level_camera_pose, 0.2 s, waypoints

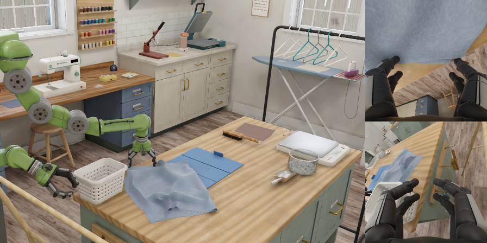R -405 889 1491, 85 53 -1, -31 48 -82, 28, tips 19 -22 146, 18 22 147, -18 22 147, -18 -22 147. L -163 1003 1968, 0 98 21, -99 3 -16, 111, tips 18 65 146, 18 -62 147, -18 -61 147, -18 61 147. Camera 1924, 2 36 93, 100 -5 0
R399722623585553499469548418028t500500500i500500500m500500500r500500500 L459751742500598521401503484111t500500500i500500500m500500500r500500500

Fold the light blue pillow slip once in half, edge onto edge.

R399723623585552499469548418028 L460752742498598521402502481120t500497500i500490498m500499500r500501500
